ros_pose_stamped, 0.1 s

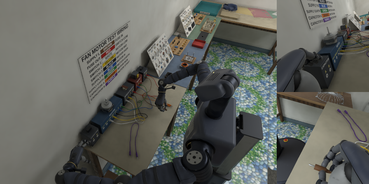R 317 -333 45, -41 9 -91, 20 98 0, 1, tips 17 34 106, 18 56 108, 6 43 67, -10 42 60, -21 41 54. L 639 239 152, -16 -58 -80, -44 77 -47, 96, tips 15 12 123, 21 -106 124, 4 -106 125, -13 -107 122, -28 -104 102. Camera 188 613 1166, 25 -67 -70, -93 -36 1
right_pose: {position: {x: 0.3169, y: -0.3331, z: 0.0447}, orientation: {x: -0.099, y: -0.972, z: -0.023, w: 0.213}}
right_gripper: {position: 0.0006}
right_thumb: {thumb_x: 0.0175, thumb_y: 0.0343, thumb_z: 0.1061}
right_index: {index_x: 0.0185, index_y: 0.0564, index_z: 0.1081}
right_middle: {middle_x: 0.0063, middle_y: 0.0434, middle_z: 0.0673}
right_ring: {ring_x: -0.0101, ring_y: 0.0416, ring_z: 0.0599}
right_little: {little_x: -0.0212, little_y: 0.0406, little_z: 0.0540}
left_pose: {position: {x: 0.6388, y: 0.2394, z: 0.1522}, orientation: {x: 0.195, y: -0.928, z: 0.282, w: 0.144}}
left_gripper: {position: 0.0960}
left_thumb: {thumb_x: 0.0150, thumb_y: 0.0120, thumb_z: 0.1231}
left_index: {index_x: 0.0211, index_y: -0.1057, index_z: 0.1242}
left_middle: {middle_x: 0.0040, middle_y: -0.1062, middle_z: 0.1253}
left_ring: {ring_x: -0.0125, ring_y: -0.1069, ring_z: 0.1215}
left_little: {little_x: -0.0281, little_y: -0.1044, little_z: 0.1022}

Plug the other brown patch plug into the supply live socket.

right_pose: {position: {x: 0.3256, y: -0.3462, z: 0.0536}, orientation: {x: -0.025, y: -0.976, z: -0.005, w: 0.215}}
right_gripper: {position: 0.0000}
right_thumb: {thumb_x: 0.0175, thumb_y: 0.0365, thumb_z: 0.1049}
right_index: {index_x: 0.0187, index_y: 0.0530, index_z: 0.1061}
right_middle: {middle_x: 0.0062, middle_y: 0.0436, middle_z: 0.0672}
right_ring: {ring_x: -0.0102, ring_y: 0.0417, ring_z: 0.0604}
right_little: {little_x: -0.0211, little_y: 0.0406, little_z: 0.0545}
left_pose: {position: {x: 0.6389, y: 0.2394, z: 0.1521}, orientation: {x: 0.195, y: -0.928, z: 0.282, w: 0.144}}
